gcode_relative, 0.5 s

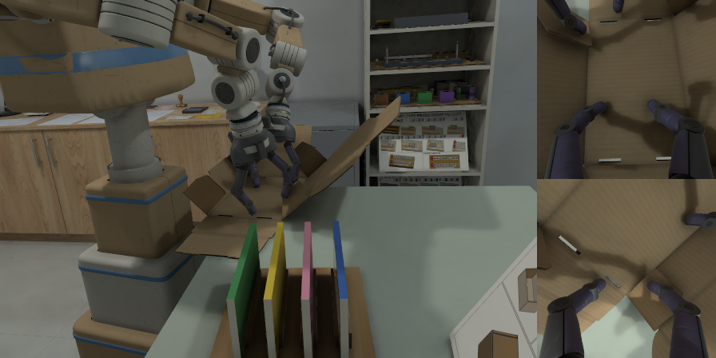R 377 -81 835, 13 15 -98, 64 74 20, 59, tips 0 -38 146, 0 38 146. L 334 61 819, 3 -48 -87, -100 -6 0, 59, tips 0 38 146, 0 -38 147. Base. Camera 683 -842 1169, -35 88 -33, 94 34 -7

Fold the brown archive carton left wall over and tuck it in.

T1 G91 G1 X-35.9 Y-81.8 Z20.0 A4.6 B3.4 C-3.2 S60.5
T1 M100 (index) 0.0 0.1 0.9
T2 G91 G1 X-0.5 Y-1.1 Z0.3 A0.0 B0.0 C0.0 S74.6
T2 M100 (thumb) 0.0 1.4 0.0
